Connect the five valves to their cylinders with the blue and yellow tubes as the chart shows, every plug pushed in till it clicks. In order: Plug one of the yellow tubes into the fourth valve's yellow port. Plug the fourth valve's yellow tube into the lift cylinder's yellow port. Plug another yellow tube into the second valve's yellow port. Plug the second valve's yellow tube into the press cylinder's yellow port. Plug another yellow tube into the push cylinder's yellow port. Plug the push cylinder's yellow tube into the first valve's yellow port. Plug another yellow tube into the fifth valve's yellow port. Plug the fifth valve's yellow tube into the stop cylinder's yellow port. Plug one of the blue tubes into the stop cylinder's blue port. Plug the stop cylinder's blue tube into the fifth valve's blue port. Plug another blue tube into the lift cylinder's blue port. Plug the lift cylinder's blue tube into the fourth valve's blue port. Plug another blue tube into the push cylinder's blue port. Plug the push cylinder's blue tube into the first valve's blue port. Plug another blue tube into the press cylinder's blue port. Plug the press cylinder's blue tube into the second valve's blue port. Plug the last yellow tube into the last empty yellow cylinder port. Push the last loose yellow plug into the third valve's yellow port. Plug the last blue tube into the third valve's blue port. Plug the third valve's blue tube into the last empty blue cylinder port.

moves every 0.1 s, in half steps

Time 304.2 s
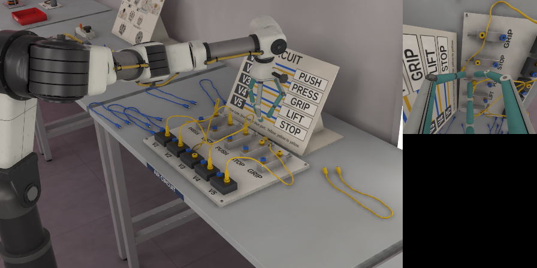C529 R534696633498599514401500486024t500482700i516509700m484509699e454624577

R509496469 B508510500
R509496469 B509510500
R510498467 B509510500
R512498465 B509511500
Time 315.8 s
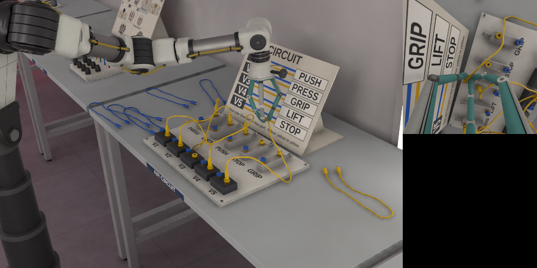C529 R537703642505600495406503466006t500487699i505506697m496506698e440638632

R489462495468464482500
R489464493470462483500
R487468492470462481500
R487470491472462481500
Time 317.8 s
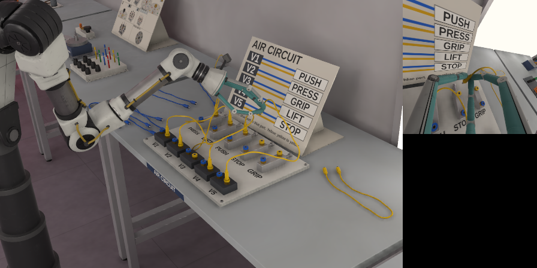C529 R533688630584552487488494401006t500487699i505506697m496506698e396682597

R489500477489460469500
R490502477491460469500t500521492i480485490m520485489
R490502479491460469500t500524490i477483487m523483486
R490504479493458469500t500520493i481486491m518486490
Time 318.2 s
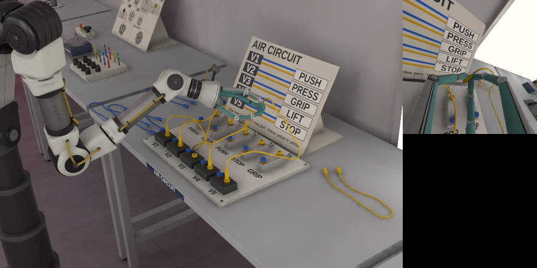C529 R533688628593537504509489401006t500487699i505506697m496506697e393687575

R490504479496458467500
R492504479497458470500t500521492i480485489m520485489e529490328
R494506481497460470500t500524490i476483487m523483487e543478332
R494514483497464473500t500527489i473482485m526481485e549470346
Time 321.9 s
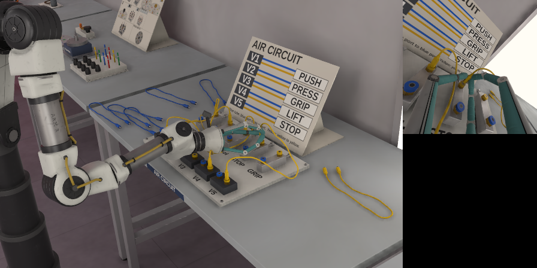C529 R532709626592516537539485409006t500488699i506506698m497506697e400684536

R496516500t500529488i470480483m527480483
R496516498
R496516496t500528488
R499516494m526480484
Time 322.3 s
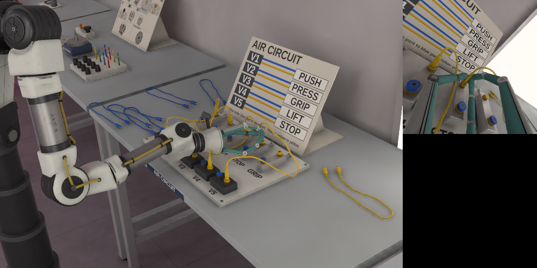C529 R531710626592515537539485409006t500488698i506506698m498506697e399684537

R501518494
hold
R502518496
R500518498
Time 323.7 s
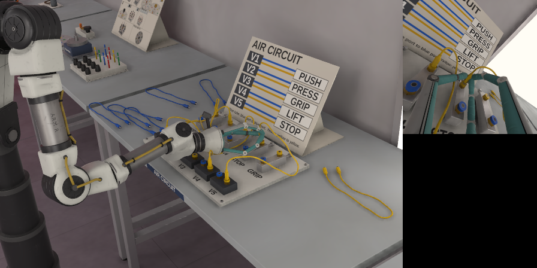C529 R532710626592516537539485409005t500487699i505506698m498506696e400684536

R498494496
hold
hold
R498500498
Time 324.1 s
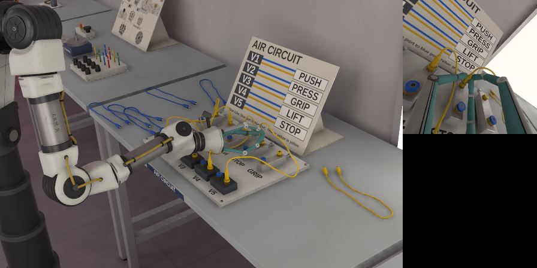C529 R532709626592516537539485409005t500487699i505506698m498505697e400684536

R498506498
R498510498
R496514496
R494516495
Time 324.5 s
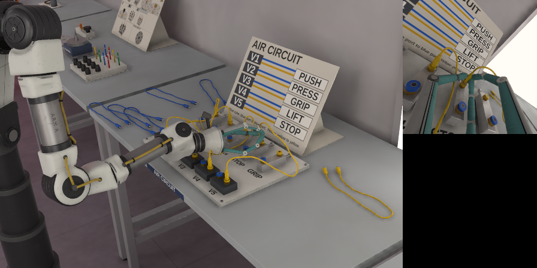C529 R531710626592515537539485409005t500488698i505506698m498506696e399684537

R495516493
R497518492
R501518492
R503520494
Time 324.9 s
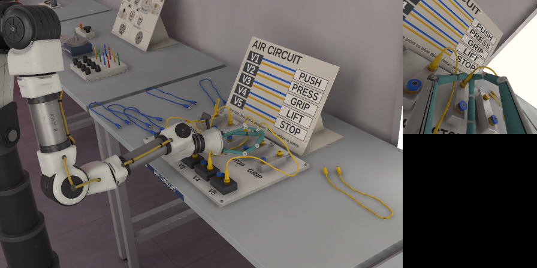C529 R531710626592515537539485409005t500488698i506506698m499506696e399684537

R504520496
R500520498
R498520496
hold
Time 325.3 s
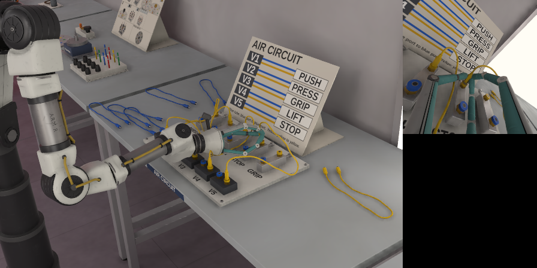C529 R531710627592515537539485409006t500488698i507506698m500506696e399685538

R499520492
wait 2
R499512494
R499504494
R499498494
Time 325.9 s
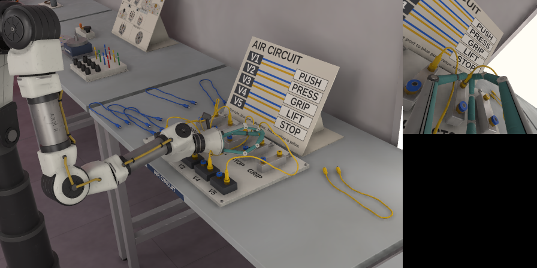C529 R531710626592515537539485409005t500487698i507506698m500506696e400684537

R499494494e501498494
Re500500496
hold
hold
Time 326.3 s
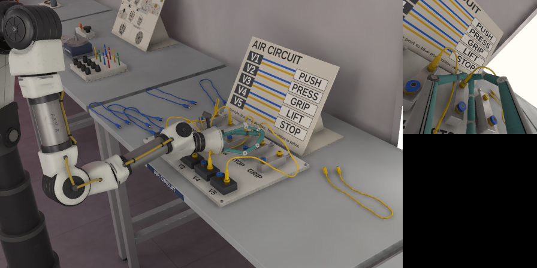C529 R532710626592516537539485409005t500487699i506506698m499505696e400684536

hold
R498500496
R498504496
hold
hold
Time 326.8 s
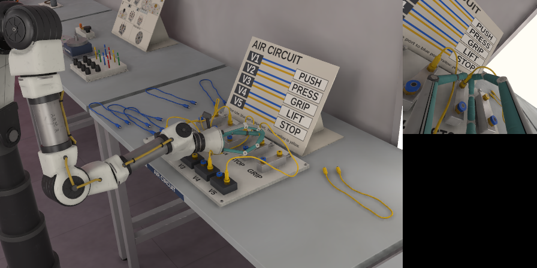C529 R532710626592516537539485409005t500487699i506506698m499506696e399684537

hold
Rt500526490i474483485m522483487
Rt500512495i489491493m507491495
Rt500497500i506501500m489501502
Rt500491501i513505502m483505503
Rt500491501i513505502m483505503
Ri510504502m489505502
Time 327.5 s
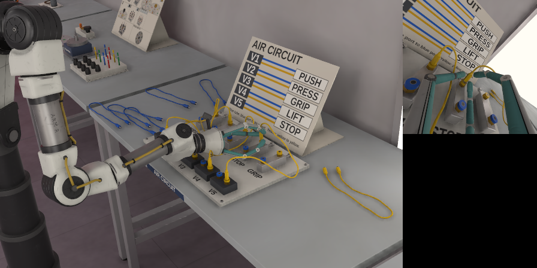C529 R532711626592516537539485409027t500479699i517510699m483510699e399684537

Rt500499500i503501500m497501500
hold
R494496499i499500500m501500500
R486494496502500500500i499500500
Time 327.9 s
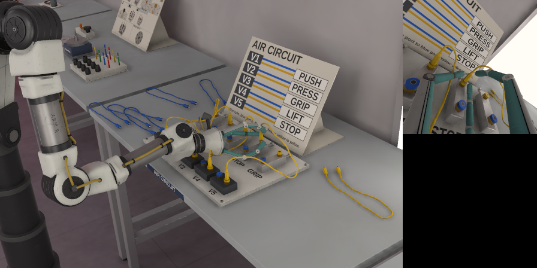C529 R531711626592516537539485409032t500478699i519511699m481511699e399684537

R481492494504502498500
R475490491506502499500
R473490491508502499500
R475490491
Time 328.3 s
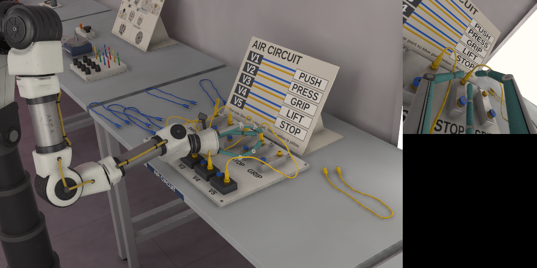C529 R528709624592515536538488408032t500478699i519511699m481511699e394685537

R479492492506500499500
R485494494
R488496497
hold
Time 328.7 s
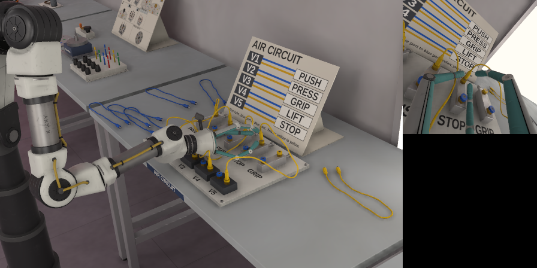C529 R526709624592514536538490408032t500478699i519511699m481511699e391685537

hold
hold
R506498503t500502500i498499500m502499500
R513498508500502500500t500503499i496498499m504497499
R521498510t500512497i485491495m515491495
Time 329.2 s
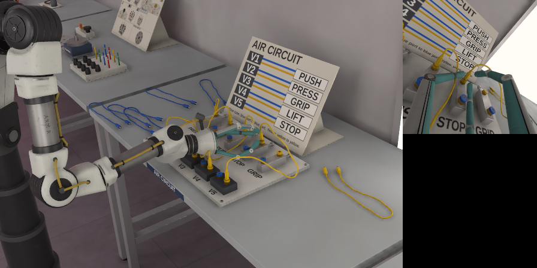C529 R527709624592514536537490408025t500481699i516509699m484509699e392685538

R521498510t500500501i499499500m501499500
R519498510t500509498i489494497m511494497
R515498508t500496502i507504503m494504503
R509498505i505503502
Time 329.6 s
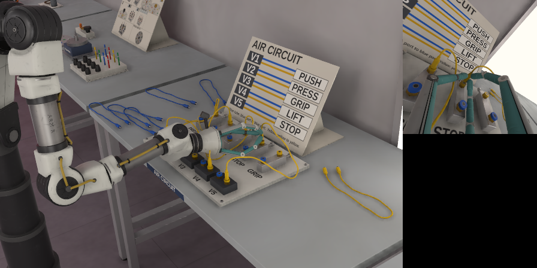C529 R531709626592514535537490408014t500485699i511506698m489506698e395685540

R506498505m492504503
hold
Rm499500500
hold
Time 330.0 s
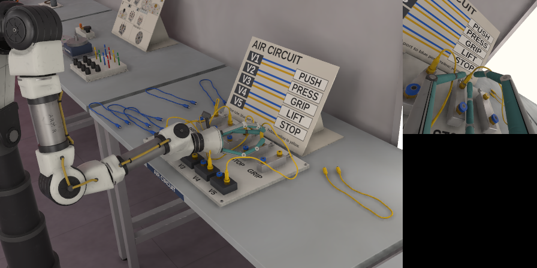C529 R531709626592514535537490408023t500482700i515509699m484509700e396685540

Rt500502499i499499499m503499499
Rt500509497i490494496m511494496
Rt500502500i499499500m502499500
Rt500505499i494496499m507496498
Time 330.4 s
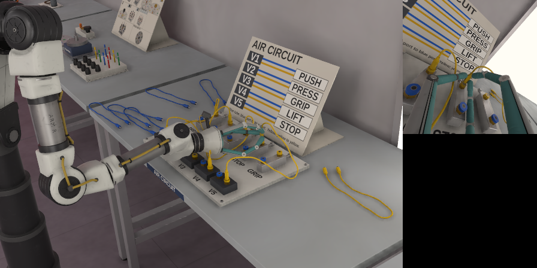C529 R531709626592514535537490408014t500486699i511507698m489507698e396685540

R498496500t500506498i494496498m507495497
Rt500508498i491495497m509494497
Rt500509497i492495497m509493497
Ri492495497m508493497
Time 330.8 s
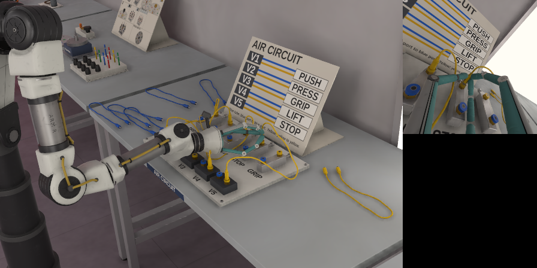C529 R531709626592514535537490408007t500488698i507505697m495506697e396685540

Rt500510497i491493496m509492496
Rt500511497i489493496m510491496
Rt500512496i488492495m511490495
Rt500514495i487491494m512489494
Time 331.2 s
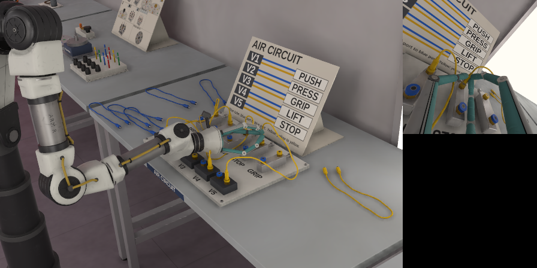C529 R531709626592514535537490408005t500489698i506505697m496506697e396685540

Rt500515495i485490493m514488493
Rt500516494i484489492m515487492
Rt500517494i482489492m516487492
Rt500518494i481488491m517486491
Rt500518493i480487490m517485490
R496498498
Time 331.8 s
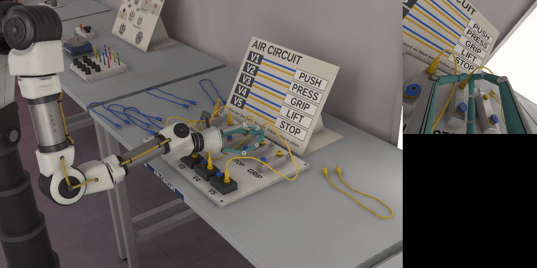C529 R531709626592514535537490408004t500490698i506505697m497507697e396685540

R494498497
R494504497
R494510497
R496514498t500519493i479486489m519484489
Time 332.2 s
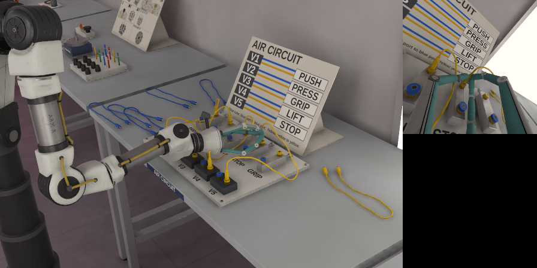C529 R531709626592513536537490408004t500490698i506505697m498507697e396685540

R496516498t500522491i475484487m522482487
R496516498t500525490i471482485m525480485
R496518496t500526489i470481483m526479483
hold
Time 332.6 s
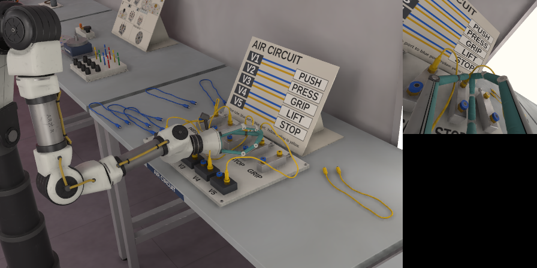C529 R530710626592513536537490408004t500491697i508504698m501507697e395686541

R503518494i468482482m524479484
R504516496
R506518499
R504518498
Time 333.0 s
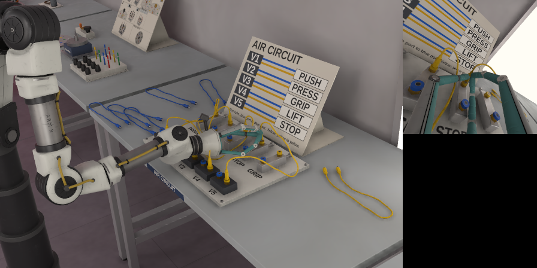C529 R530710626592513536537490408004t500492697i510504699m503506695e395686541

R502518498
R502518496
R503518494
hold
R503516494
R502510496e500500500
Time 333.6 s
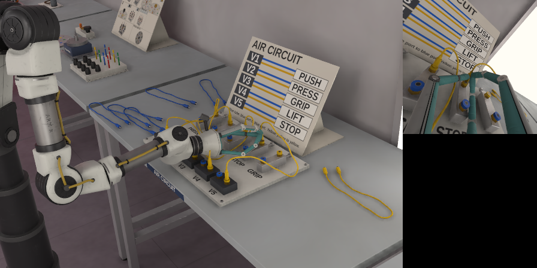C529 R530710626592512536538490408004t500492697i510504699m504506695e395686541

R502502496e505498494
R502496496e507498493
R502492496e507496491
R502492498e507498493
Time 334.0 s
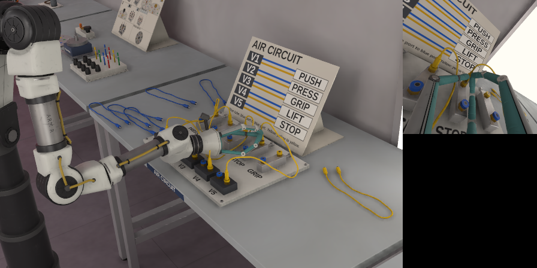C529 R530710626592514536537490408004t500492697i509504699m503506695e395686540

Re504498496
Rm521481486
hold
Rt500514495i472491488m514483491
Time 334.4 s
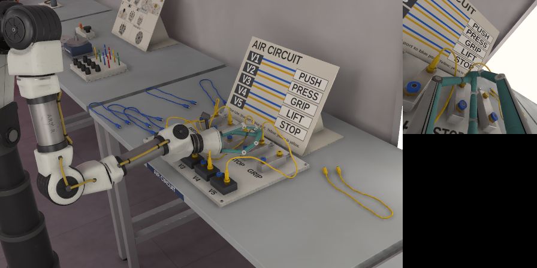C529 R531709625593514535537490408003t500502694i508495696m511506692e395685540

Rt500503499i480499493m501486497
Rt500487509i511518509m481498511
Rt500489508i511518508m480498510
Rt500491506
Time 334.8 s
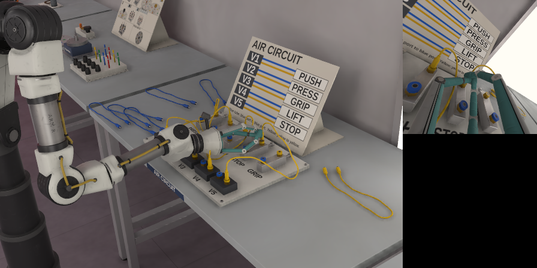C529 R531710626592514535537490408008t500505696i504489695m515504694e395685540

Rt500499500i489507500m493492501
Rt500506497i480501495m502487496
Rt500513493i472496489m511482490
Rt500508497i480501494m503486496
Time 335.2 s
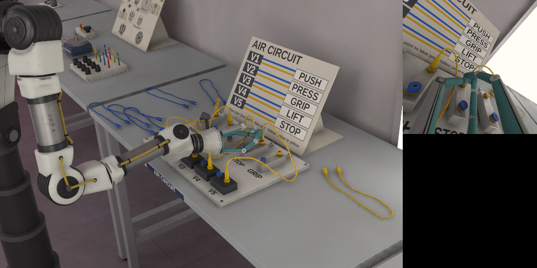C529 R531710626592514535537490408012t500506695i500487695m517502692e395685540

Rt500503499i487505497m496490500
Rt500498501i495503499m494498502
Rt500488503i506509502m483504505
Rt500476504i519517504m471512507
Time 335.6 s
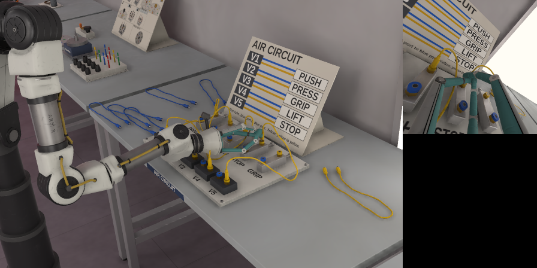C529 R531710626592514535537490408009t500504695i502487695m515503692e395685540

Rt500472505i522519505m467514508
Rm473510506
Rt500491501i504512501m487499501
Ri499507500
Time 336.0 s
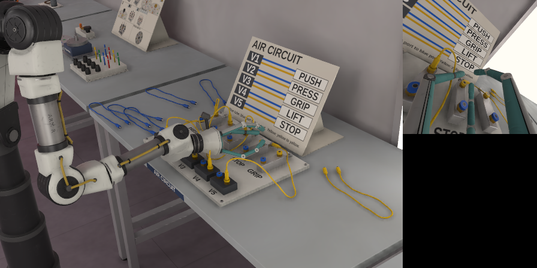C529 R531710626592514535537490408030t500478699i519509700m483512699e395685540

hold
R492496497
R485494494
R475494489
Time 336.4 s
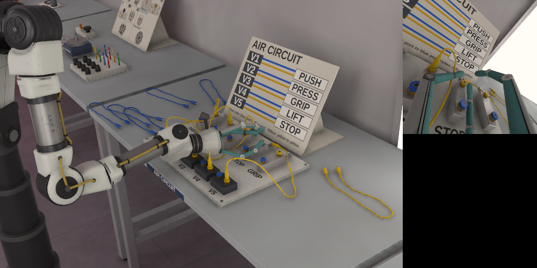C529 R530709625592514535537490408031t500478699i519510699m481510699e395685540

R471494489
R473494489
R479494492
R485496494
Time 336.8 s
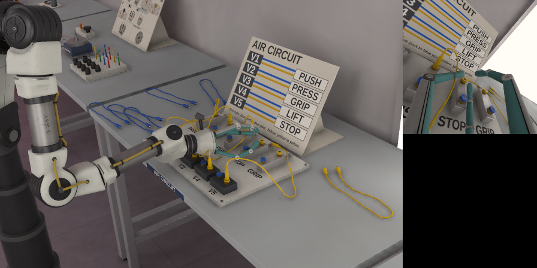C529 R526709624593514535537490408031t500478699i519510699m481511699e391685538

hold
hold
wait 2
Ri499500500
Rt500511497i486492496m513493496
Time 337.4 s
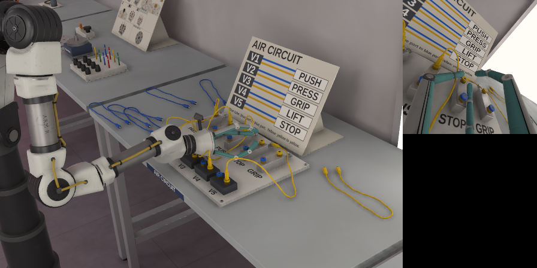C529 R525709623593514535537490408031t500478699i519511699m481511699e390685538

Rt500526491i468482486m531482486
Rt500539483i454473473m546473473
Rt500491504i512507505m489506505
Rt500487505m484509507
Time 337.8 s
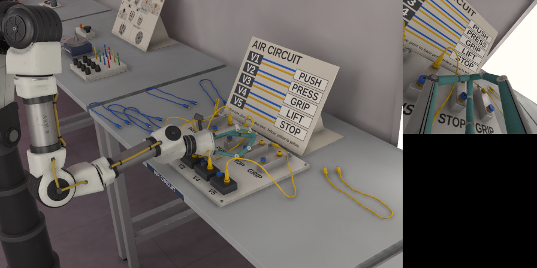C529 R526709623593514535537490408000t500494695i504501695m496502694e390685538

R490494499m482510507
R479494492m490505503
R463482486m500499499
R450460480m505498499e468488464
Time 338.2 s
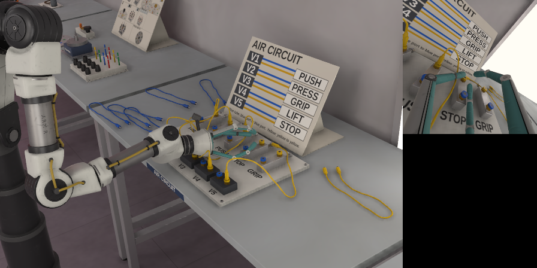C529 R523708622592514535537490408027t500482699i516509700m480511701e388684536

R448428480e477482449
R454398483m503499500e497478439
R469388489500504500500e513484451
R482394496500510504500e518496482
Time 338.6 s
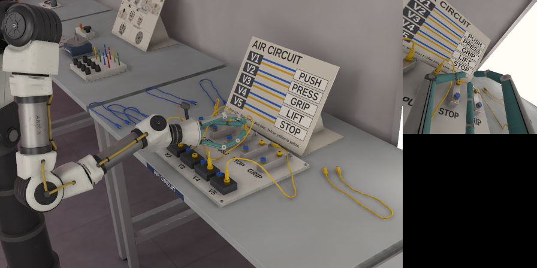C529 R516695620593514535537490407024t500482699i516509700m484509700e385681528

R500420504499520508500
R517452514499530512500
R528476519498538518500
R534488522500540522500
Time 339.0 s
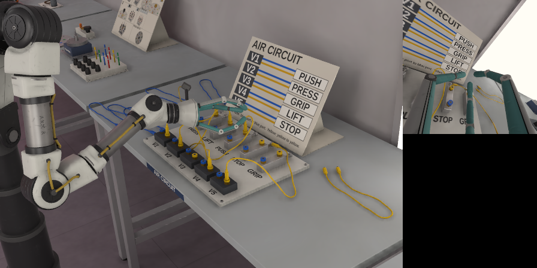C529 R518685620596520522524491403024t500482699i516509700m485509700e387685538

R536492522499540526500
R536492520501540530500
R536494518500538532500
R536492518502536534500
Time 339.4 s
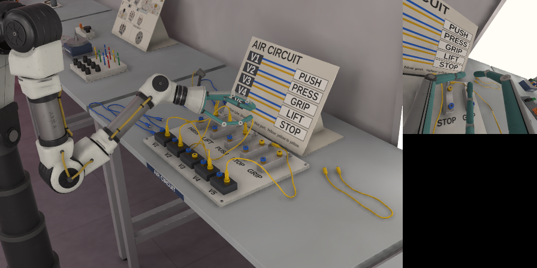C529 R524685622594535500503493400024t500482699i516509700m485509700e392688562

R534494516504534535500
R533494514506534537500
R531494513508532537500
R531496511508532537500
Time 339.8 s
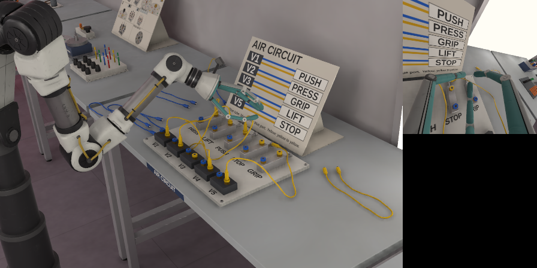C529 R530687623583553485485495401024t500482699i516509700m485509700e402685584

R531496511510530537500
R531496509512528540500
R529498509514528540500
R527498507516526538500
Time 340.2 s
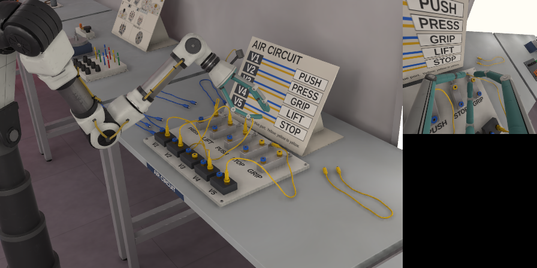C529 R534688624567571476470496405024t500482699i516509700m485509700e414678601

R526500505518526538500
R526500505518526538500
R524502505520524538500e577426565
R524504503520524538500e571420566
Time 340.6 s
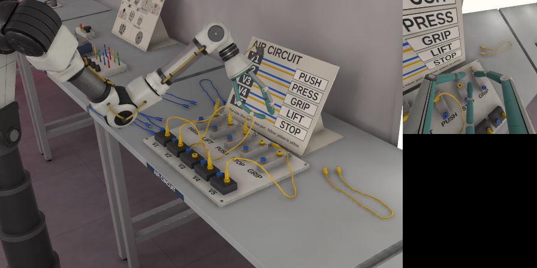C529 R538690625546585475457497410024t500482699i516509700m485509700e426667612

R522504502522522537500e565414566
R520504500524522537500e566408560
R518506502526522535500e570410544
R518510500526520535500e573414528
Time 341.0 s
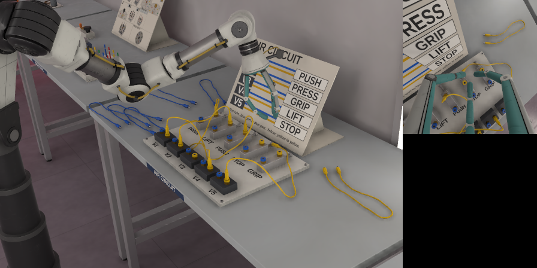C529 R540692626524596483446498416024t500482699i516509700m485509700e437653622

R516510498527520533500e575416516
R514510498527518533500e576420506
R512508499525516529500
R510508499523514525500
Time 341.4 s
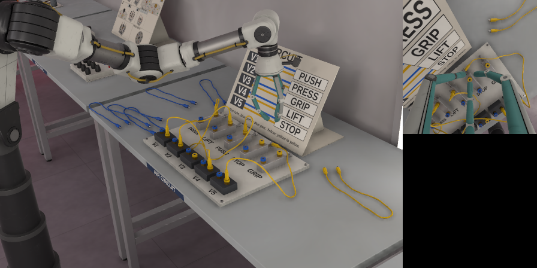C529 R542694627506600494438499421024t500482699i516509700m485509700e448641624

R508506499520512520500
R504506496518512518500
R502504496515510514500
R500502496511506511500
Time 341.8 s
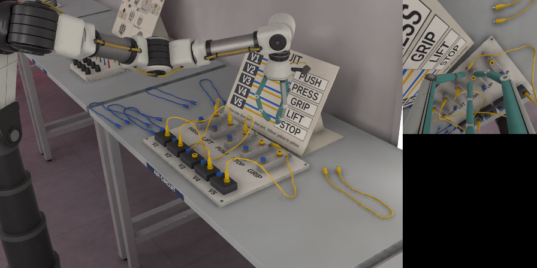C529 R543696627493600506432500426024t500482699i516509700m485509700e455635621

R500500498507504507500e523476489
hold
hold
hold
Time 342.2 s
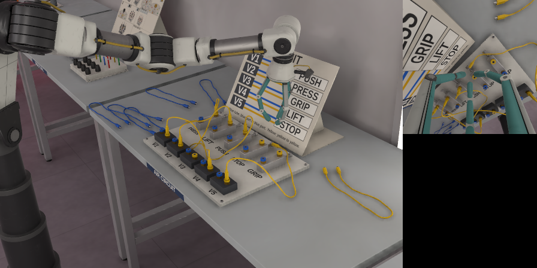C529 R543697628490599510431500428024t500482699i516509700m485509700e457633621

hold
R496496498
hold
hold
R494496497
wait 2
